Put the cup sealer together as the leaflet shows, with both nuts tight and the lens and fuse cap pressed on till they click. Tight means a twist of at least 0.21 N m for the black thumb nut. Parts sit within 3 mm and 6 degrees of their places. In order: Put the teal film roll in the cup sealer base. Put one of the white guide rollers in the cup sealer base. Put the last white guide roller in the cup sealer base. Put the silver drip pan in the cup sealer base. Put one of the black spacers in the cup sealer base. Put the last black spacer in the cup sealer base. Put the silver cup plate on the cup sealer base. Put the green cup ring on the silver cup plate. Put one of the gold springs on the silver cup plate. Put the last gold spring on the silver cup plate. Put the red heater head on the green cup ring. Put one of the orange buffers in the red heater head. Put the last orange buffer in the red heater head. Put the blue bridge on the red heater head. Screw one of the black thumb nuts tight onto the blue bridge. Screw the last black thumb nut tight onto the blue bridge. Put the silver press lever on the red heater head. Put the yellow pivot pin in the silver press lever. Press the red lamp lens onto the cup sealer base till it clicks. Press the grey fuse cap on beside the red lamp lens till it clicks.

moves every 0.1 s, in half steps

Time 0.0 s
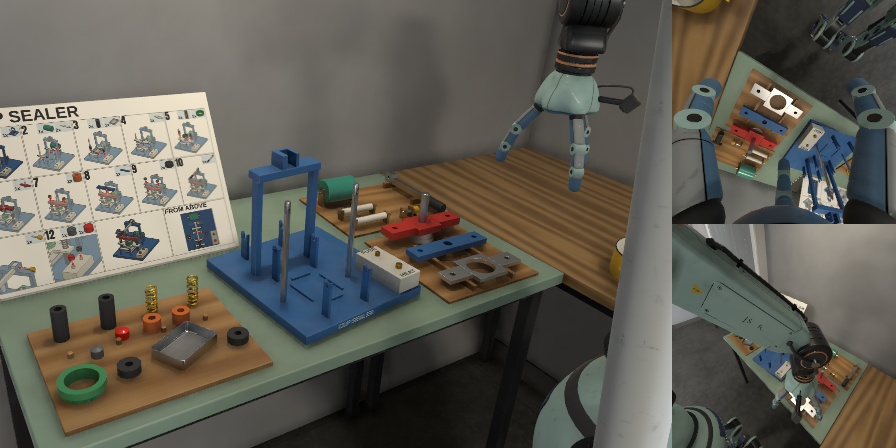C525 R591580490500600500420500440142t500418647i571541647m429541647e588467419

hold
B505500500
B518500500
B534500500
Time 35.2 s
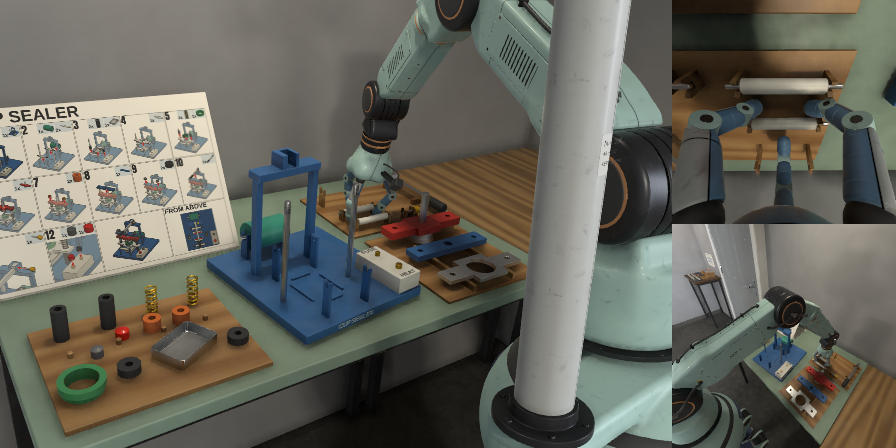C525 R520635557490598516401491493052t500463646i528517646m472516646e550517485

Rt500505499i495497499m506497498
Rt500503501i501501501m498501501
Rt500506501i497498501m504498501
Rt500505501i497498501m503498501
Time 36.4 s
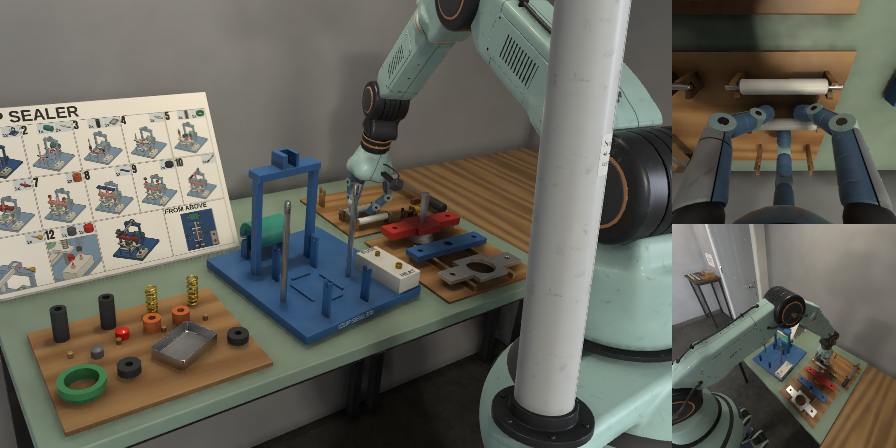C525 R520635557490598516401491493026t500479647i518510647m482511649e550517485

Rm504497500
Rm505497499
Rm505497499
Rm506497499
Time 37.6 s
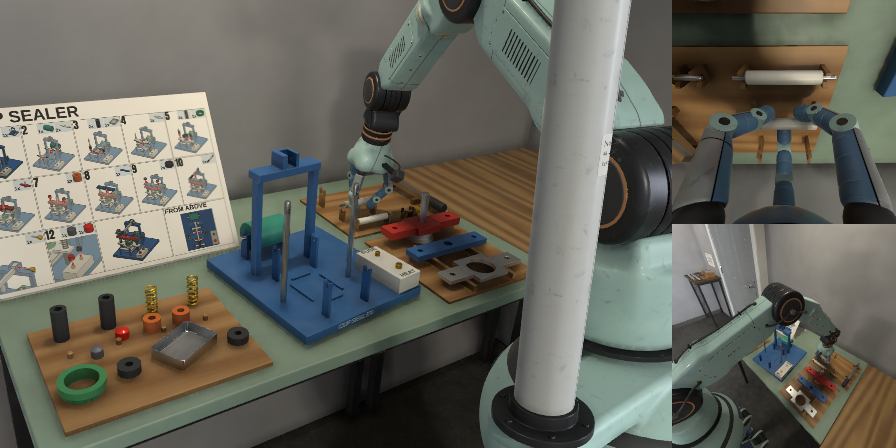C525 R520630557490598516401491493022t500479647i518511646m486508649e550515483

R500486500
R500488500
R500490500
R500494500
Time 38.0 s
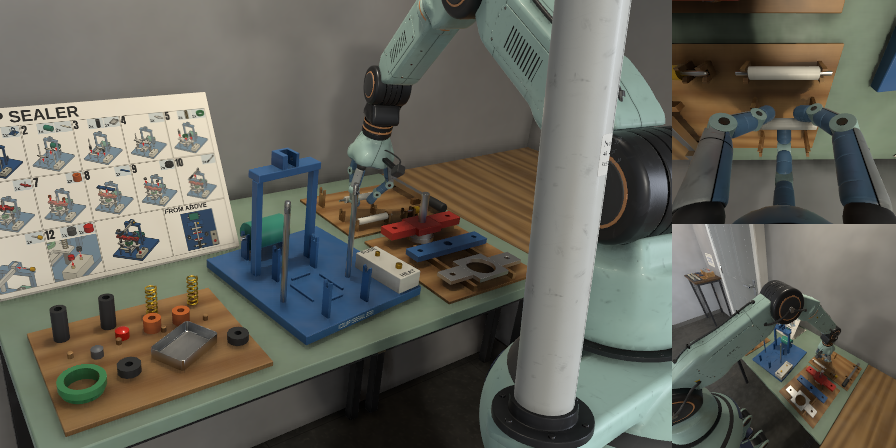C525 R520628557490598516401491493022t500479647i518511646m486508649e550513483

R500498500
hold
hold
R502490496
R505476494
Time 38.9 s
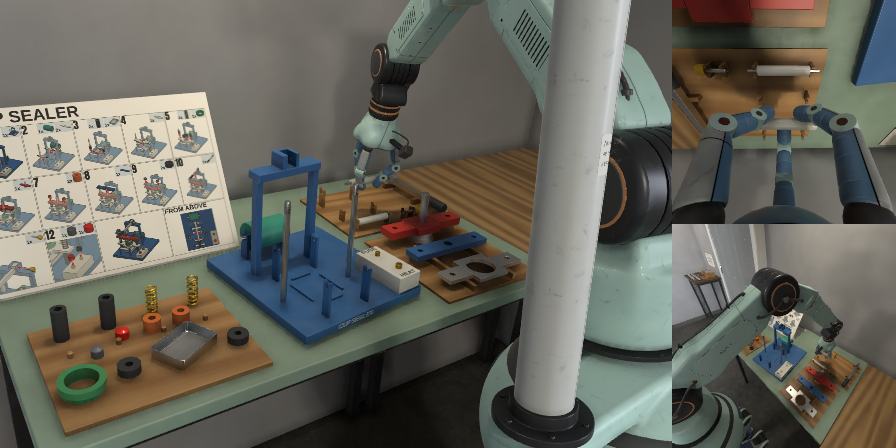C525 R522615553489598515401490493022t500479647i518511646m486508649e553504478

R511440474498498499500
R508446470498496499500
R505452462498496499500
R505456453498496499500
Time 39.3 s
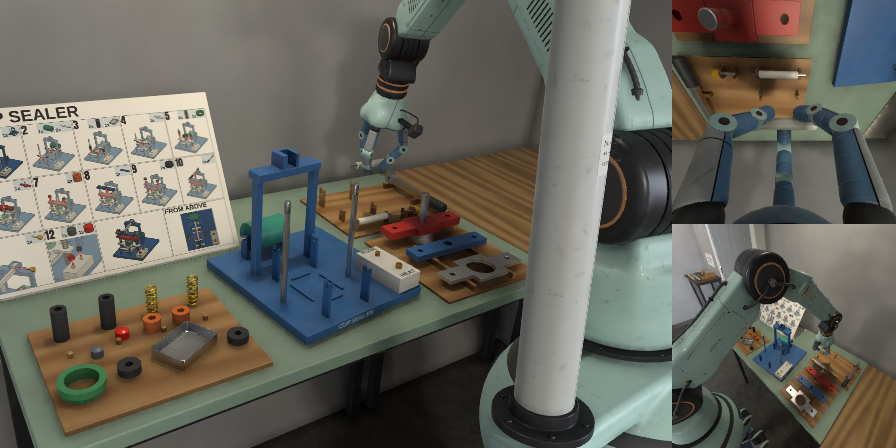C525 R524604546489598514401490490022t500479646i518511646m486508649e555494471

R502462445498496499500
R498466441498496499500
R494470439500494500500
R494474439500494500500
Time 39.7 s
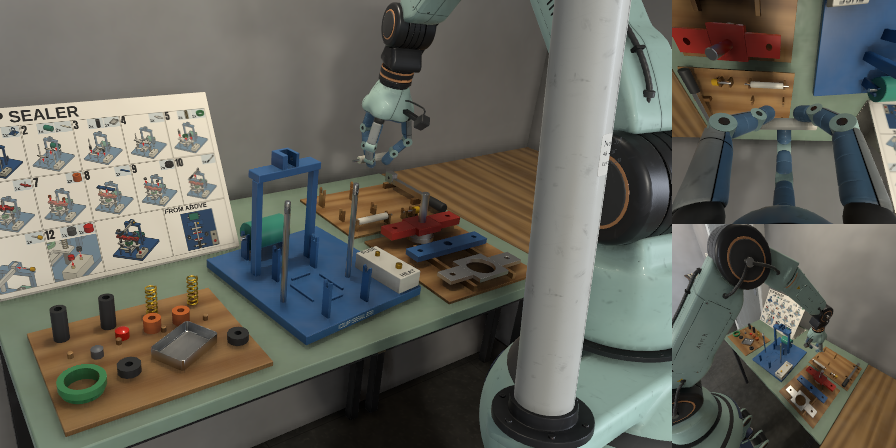C525 R524597533488598514401490486022t500479646i518511646m486508649e557484461

R494474439498496499500
R495474442498496499500
R495474442498496499500
R495472442498496499500
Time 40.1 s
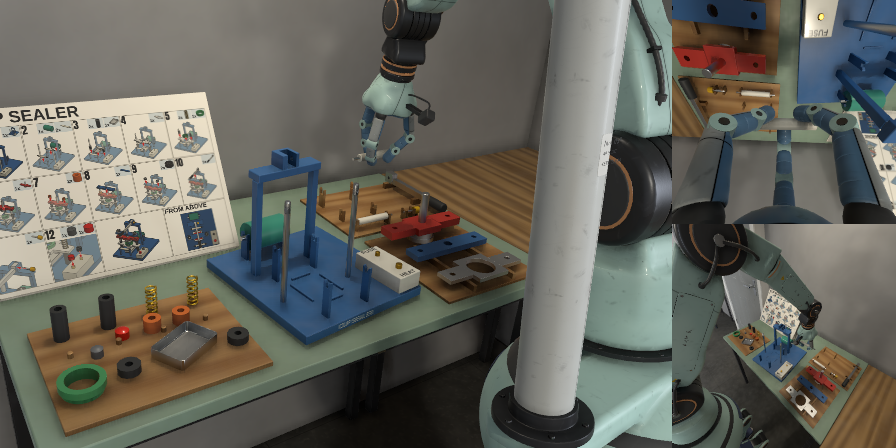C525 R523591520489598514402491484022t500479646i518511646m486508649e559477451

R491474442500494500500
R486478442
R480480441500496500500
R477482442
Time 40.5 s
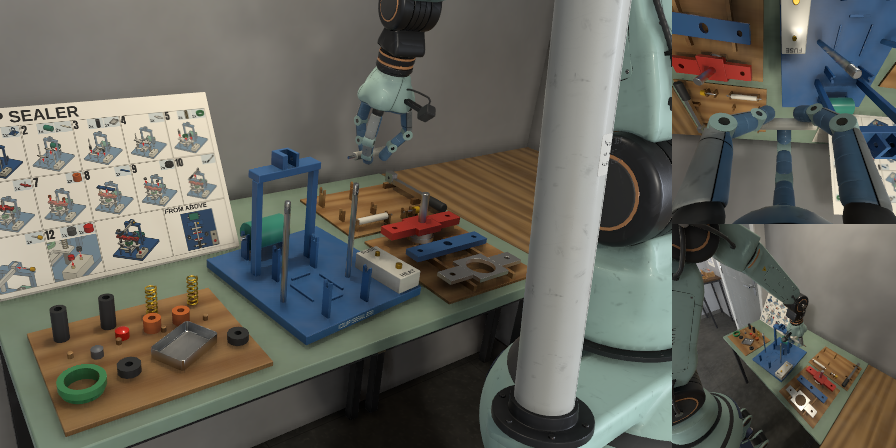C525 R519586507488598514402491481022t500479646i518511646m486508649e561471440

R471488446
R463494448
R459498451499498502500
R459500453
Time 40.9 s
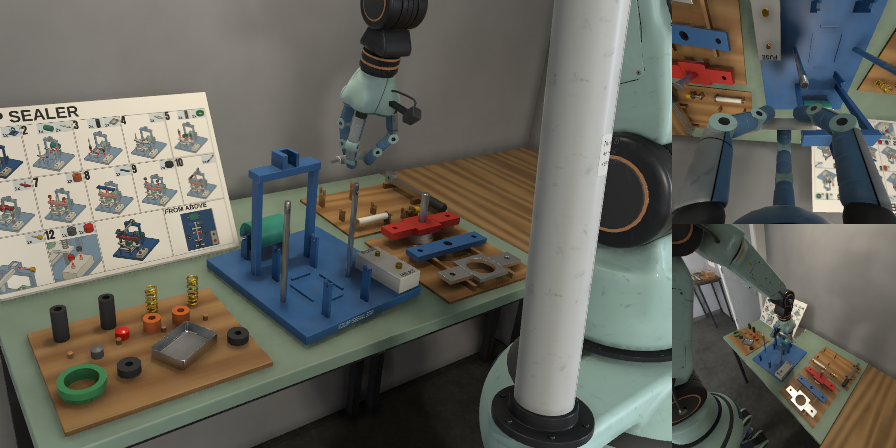C525 R511585496488598514403491480022t500479646i518511646m486508649e561469434

R458500455501500503500
R455502451
R456504449502500501500
R459510453501500503500
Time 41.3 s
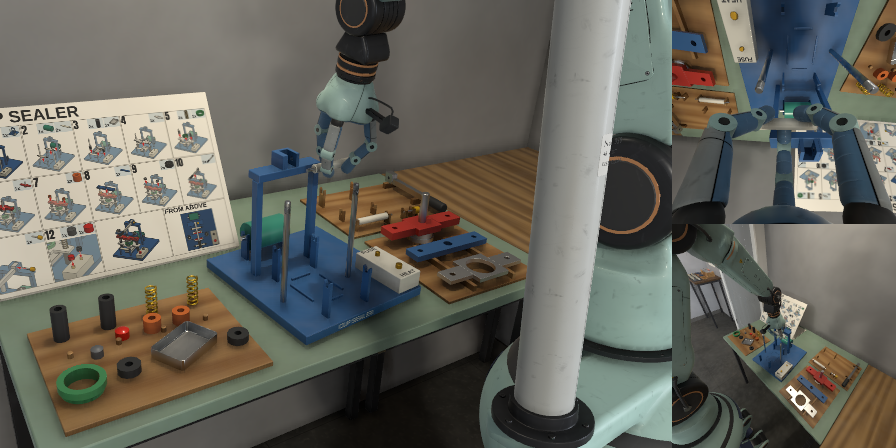C525 R502586486487598516403490480022t500479646i518511646m486508649e559468431

R464526460503500504500
R470544470503500504500
R479556483505500504500
R487562494505500504500
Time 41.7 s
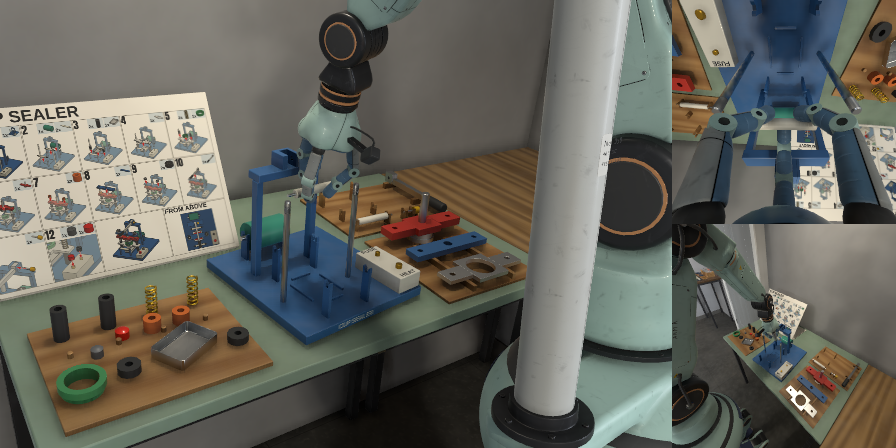C525 R496596480484597519403488480022t500479646i518511646m486508649e554470433

R494566499504498506500
R496566505505498507500
R493562510506500505500
R488554514506500505500
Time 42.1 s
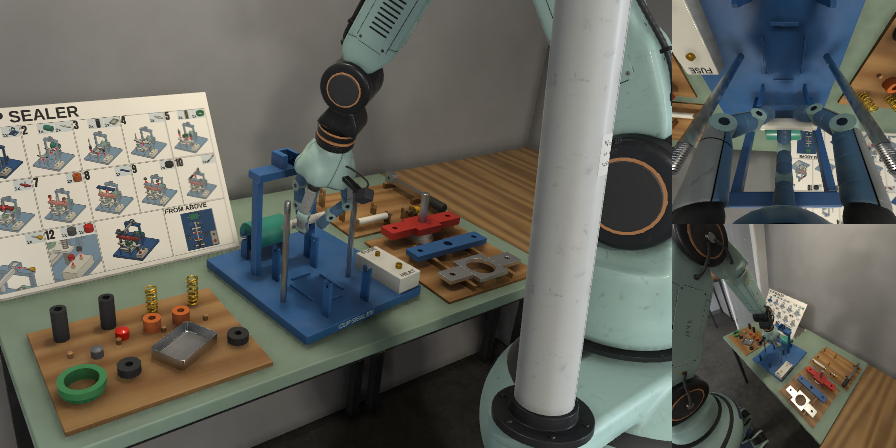C525 R494610482481596522403485479022t500479646i518511646m486508649e546476439

R486546515505500504500
R485534517505500504500
R486522515
R490514511
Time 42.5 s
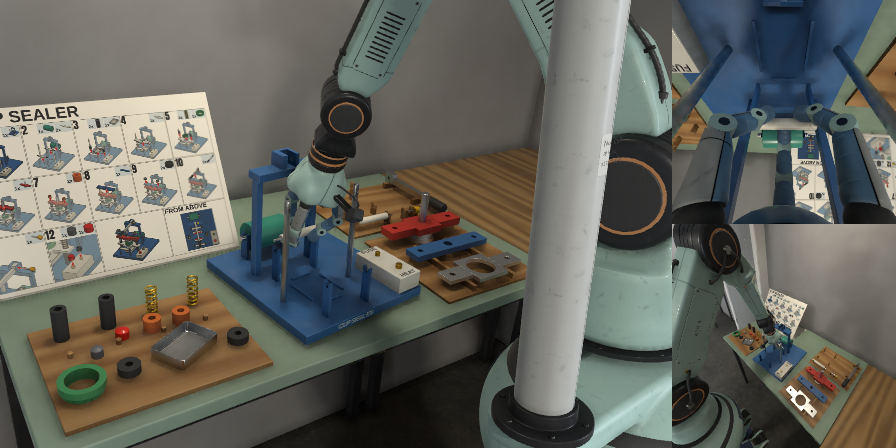C525 R491617485478595524404483478022t500479646i518511646m486508649e540481444

R495506506502500501500
hold
R500498500
hold
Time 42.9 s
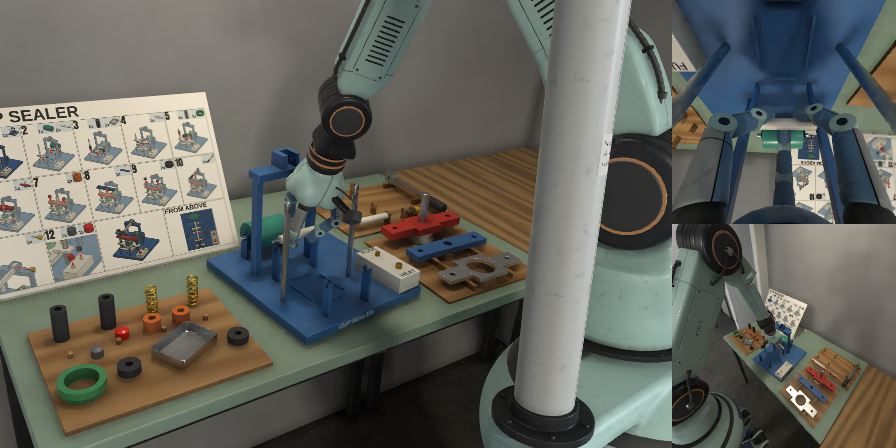C525 R491617486478594525404483478022t500479646i518511646m486508649e539482445

R500500500
hold
hold
R499502502
R500502504
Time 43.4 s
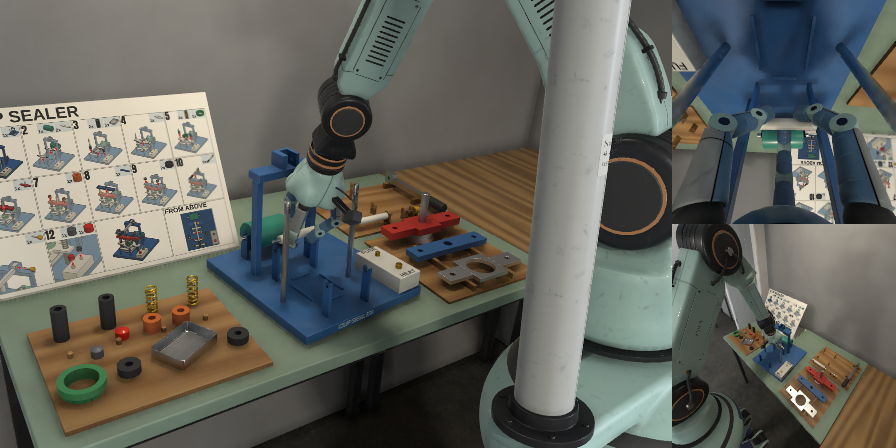C525 R491617486478594525404483478022t500479646i518511646m486508649e539482445

R500504504
R498506504500502500500
R499508502
R499510502
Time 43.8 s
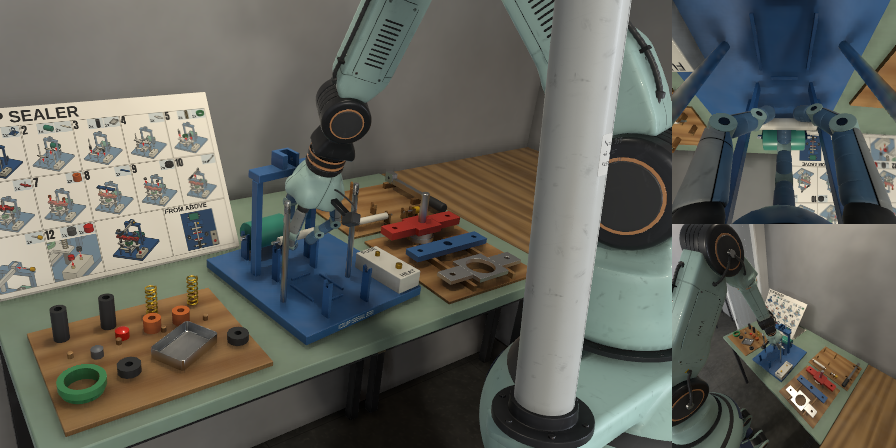C525 R491618486478594525404483479022t500479646i518511646m486508649e538483445

R499510502
R500508500
R500508500
R502510501
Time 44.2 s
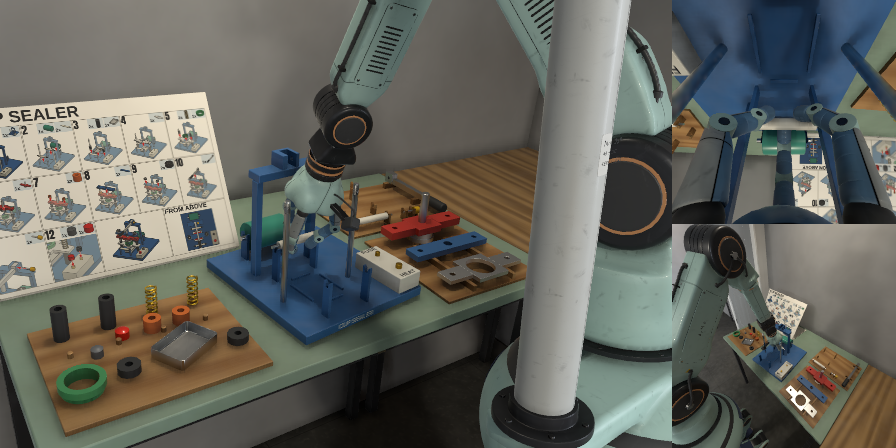C525 R490620487478594525404483479022t500479646i518511646m486508649e537485446

R502510501
R500508500
hold
R500504500
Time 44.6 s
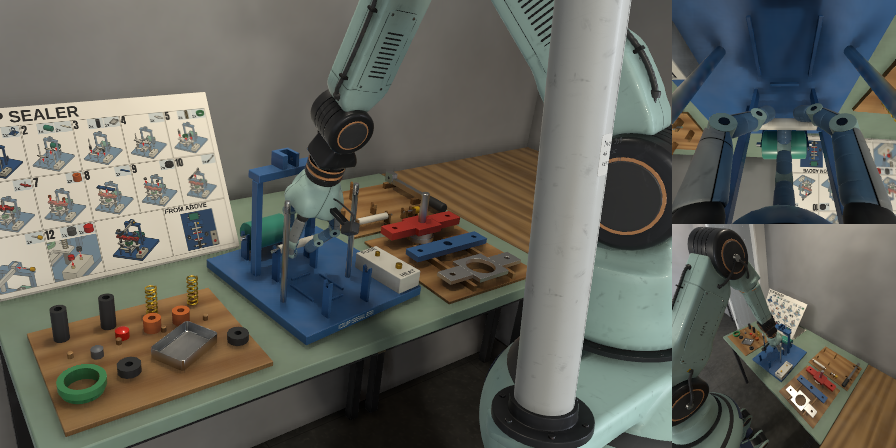C525 R490622487478594525404483479022t500480646i518511646m486508649e536486447

hold
hold
hold
Rt500499500i500500501m502499499
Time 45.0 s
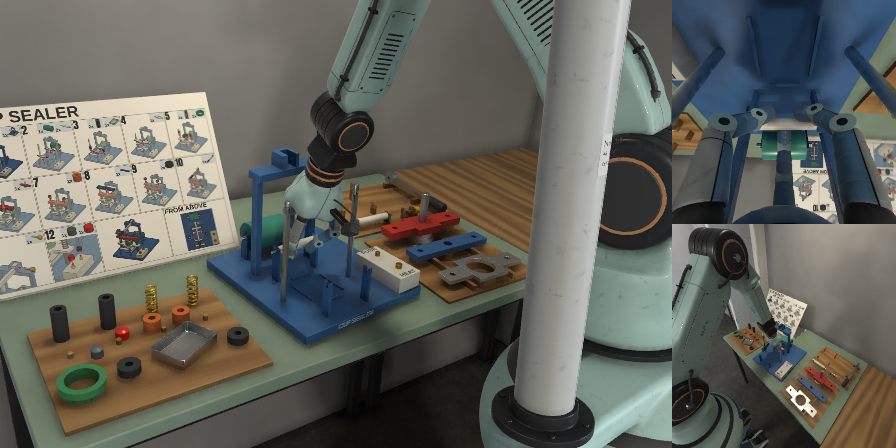C525 R491623487478594525404483479022t500480646i518511646m486508649e536486447

Rt500501500i500499500m501500500
Rt500498500i502501500m498501500
Rt500496500i504503500m496502500
Rt500489500i509506500m487507498
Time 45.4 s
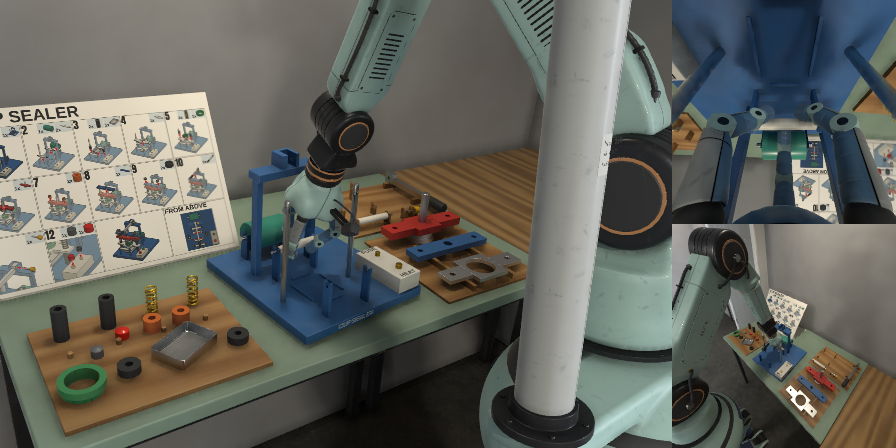C525 R491623487478594525404483479026t500478646i520511646m485509649e536486447

Rt500488500i509506500m485508498
Rt500494500i505503500m490506498
hold
Rm500500499
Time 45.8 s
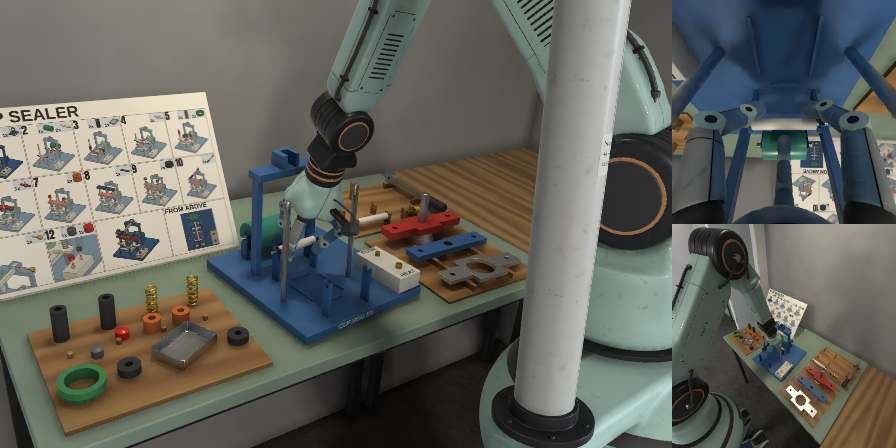C525 R491623487478594525404483479047t500469646i527516646m473516647e536486447

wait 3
R500498500
R503494499
R504488497
R504482495
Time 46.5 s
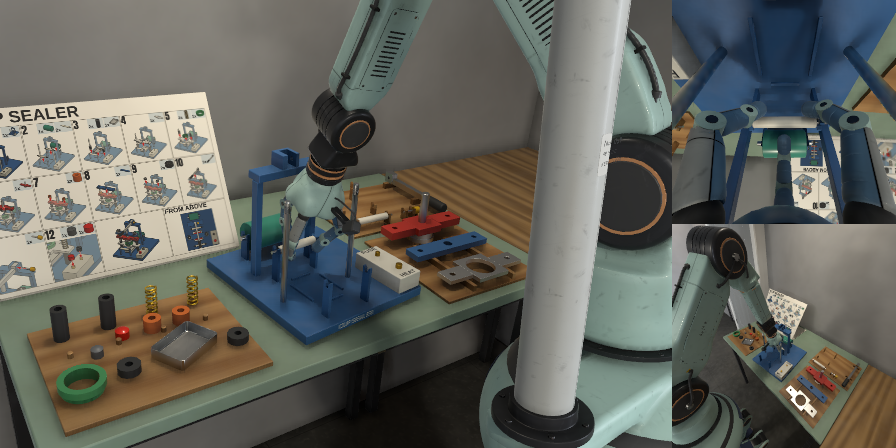C525 R491621486478594525404483479047t500469647i527516646m473516646e537485447

R506476492
R510472489
R514468485498500499500
R515466483497500496500
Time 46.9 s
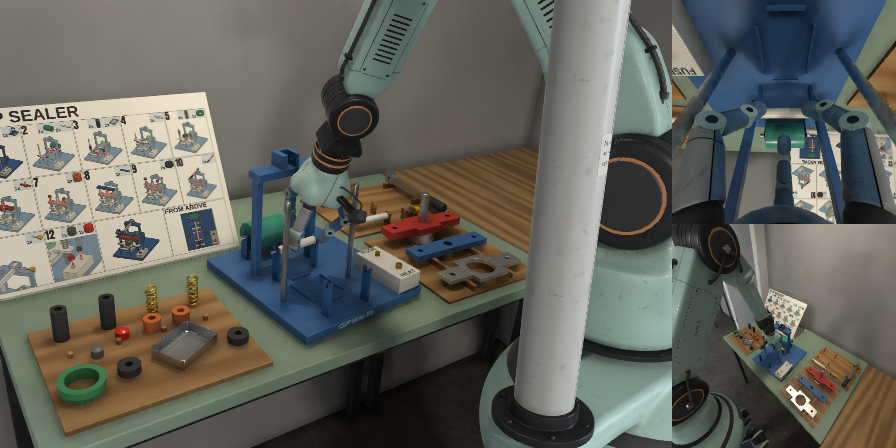C525 R493615484478594525404483479047t500469646i527516646m473516646e541480443

R514460480495500496500
R514454480494498495500
R512442484494498495500
R509430491494500495500
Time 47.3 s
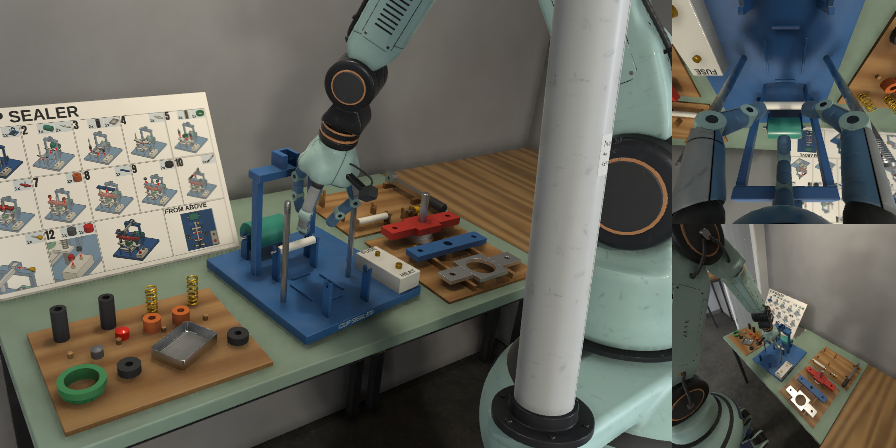C525 R496605480481596522403486479047t500469646i527516646m473516646e549474437

R508420497492500494500
R511420501492500494500
R522430518494500495500
R540450542494500495500
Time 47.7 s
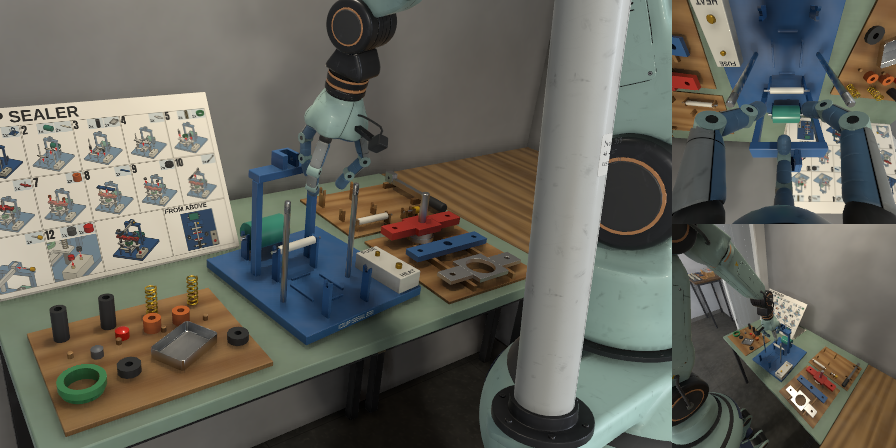C525 R500588481485597517403489480046t500469646i527516646m473516646e559468430

R554474562495500496500
R561492575497500496500
R561506579497500496500
R556514581499502497500
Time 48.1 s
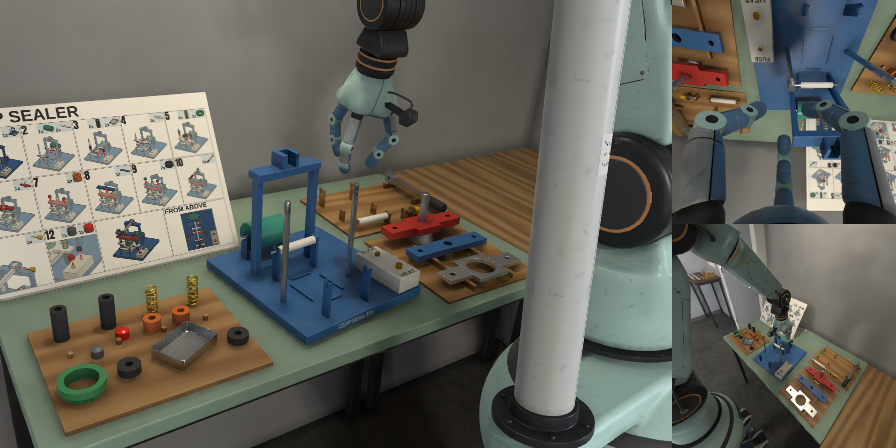C525 R512585496487598514403490480046t500469646i527516646m473516646e561469434

R548524579499504497500
R542534578499504497500
R535546575501504498500
R526558575501506498500
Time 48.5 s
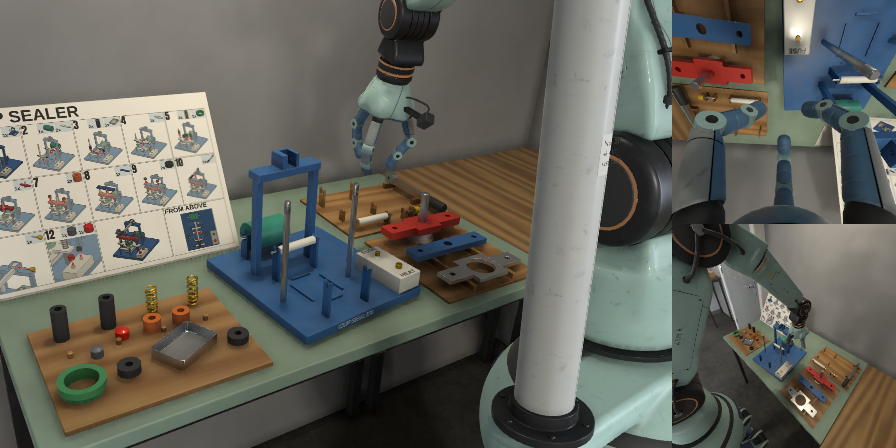C525 R521592513488599512402491482046t500469646i527516646m473516646e559474446

R518564573501508498500
R513566573501508498500
R515566574501508498500
R515564574502508501500
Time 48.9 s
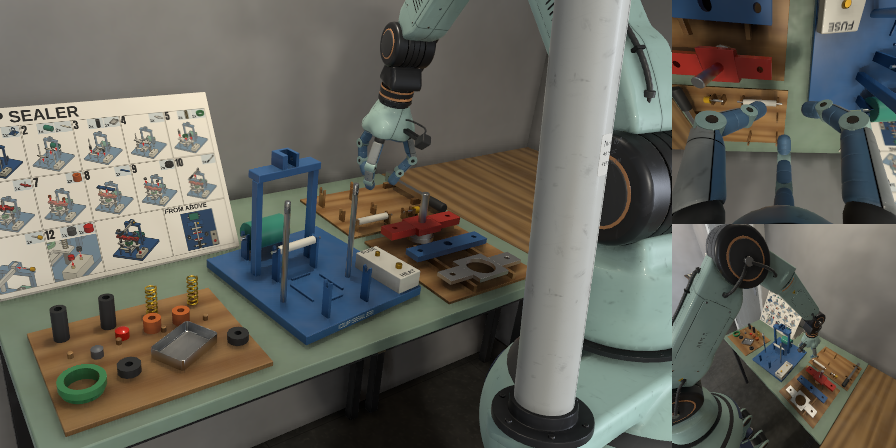C525 R525606529490599512401492488046t500469646i527516646m473516646e555486462

R513564569502508501500
R512566562501506498500
R509568549501504498500
R505566536502504501500
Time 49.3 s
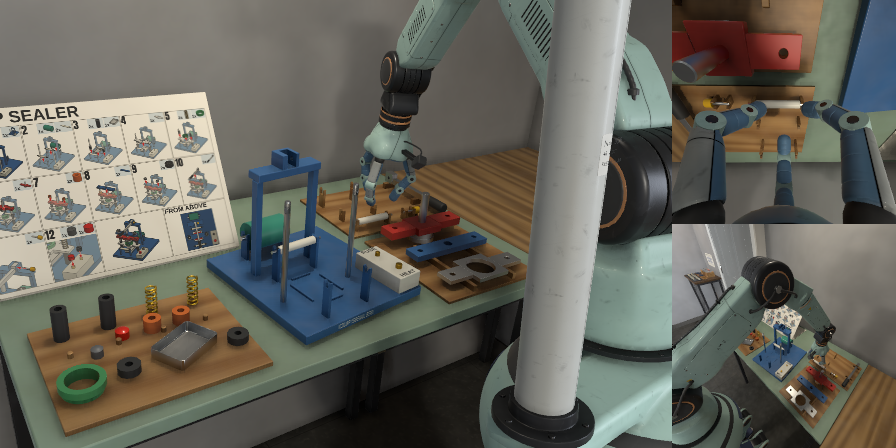C525 R528621543491599512401492492046t500469646i527516646m473516646e554499475

R500560522
R498552513
R496542507
R496530503
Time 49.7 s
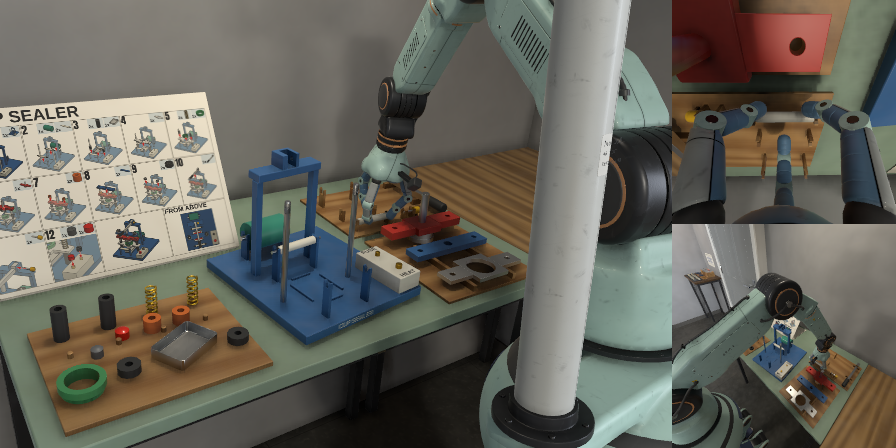C525 R528632546491599513401492493046t500469646i527516646m473516646e553508481

R498520499
hold
hold
hold
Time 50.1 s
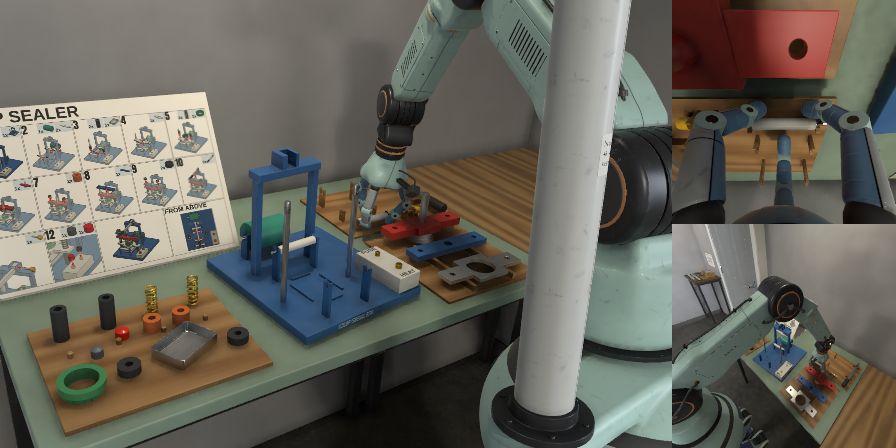C525 R527635546491599513401492493046t500469646i527516646m473516646e552510481

Rt500506501i497498501m503498501
hold
Rt500507500i496498501m503498501
Rt500506499i495497500m504498501
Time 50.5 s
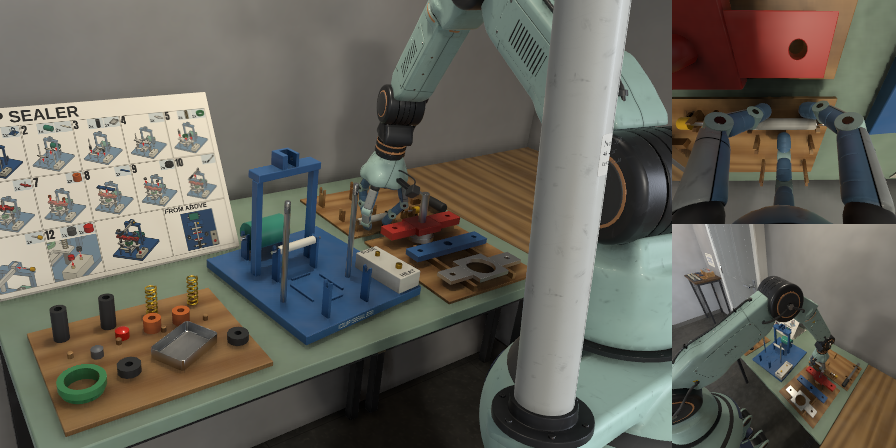C525 R527635546491599513401492493038t500475647i524514647m476514648e552510481

Ri495497499
Ri495497499m504498501
Rm504498501
hold
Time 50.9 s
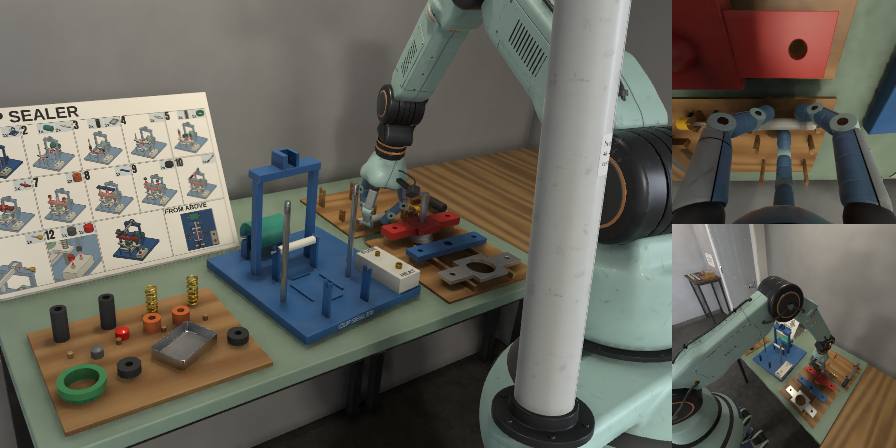C525 R527635546491599513401492493028t500479646i519511647m480512649e552510481

Rm504498500
Rm504498500
Rm504497500
Rm504497499
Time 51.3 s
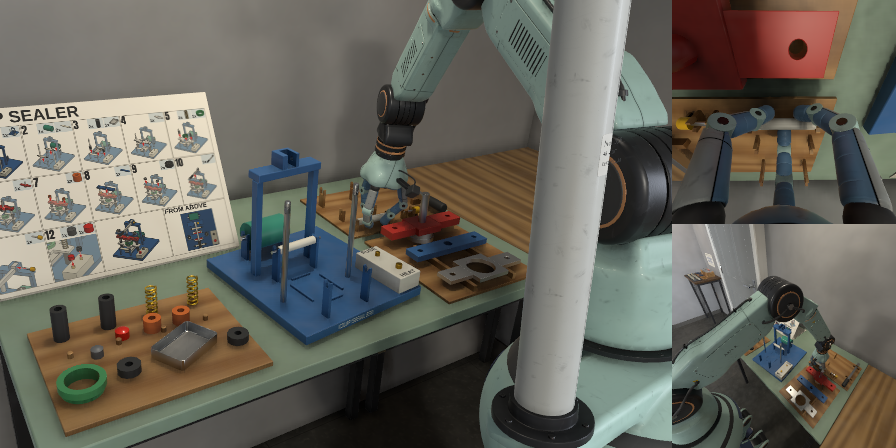C525 R527635546491599513401492493025t500479646i518511646m484510649e552510481

Rm505497499
R500498500m505497499
R500494500
R500488500
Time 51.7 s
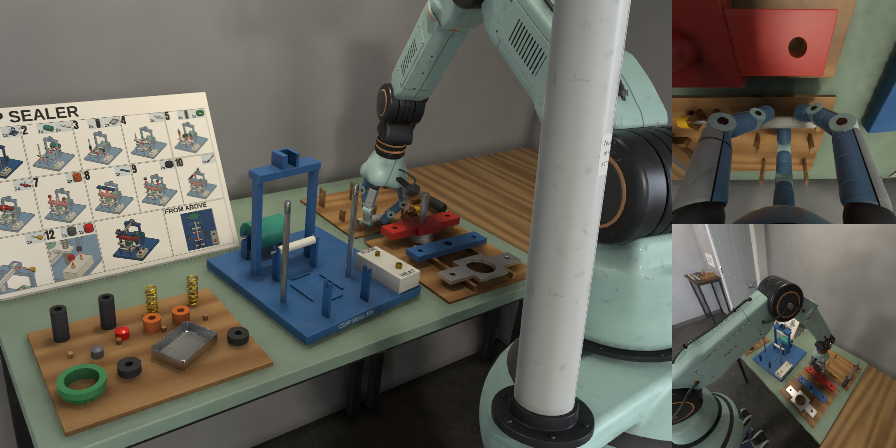C525 R527634546491599513401492493024t500479646i519510647m485509649e552509481

R500482500
R500472500t500501501
R500464500
R500454500t500502501i498501500
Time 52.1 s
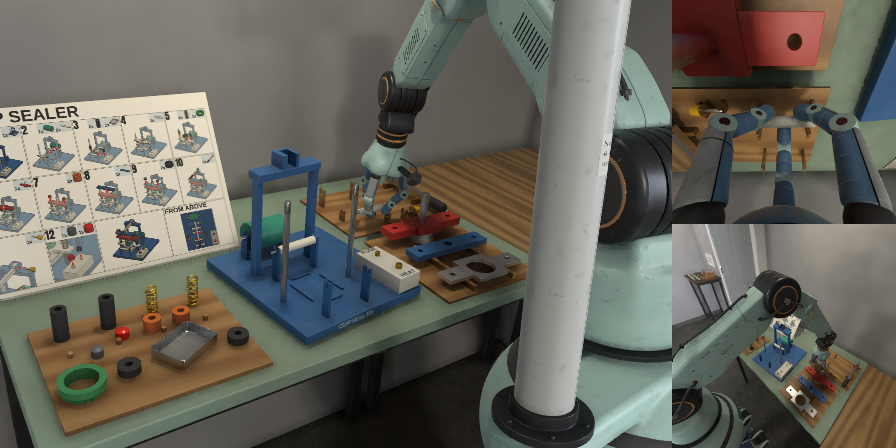C525 R527627546491599513401492494023t500479647i519510647m486508649e553506479

R500444500t500502500
R500440496t500502499i497502500
R503442486t500502497i497501500
R507446468498498499500
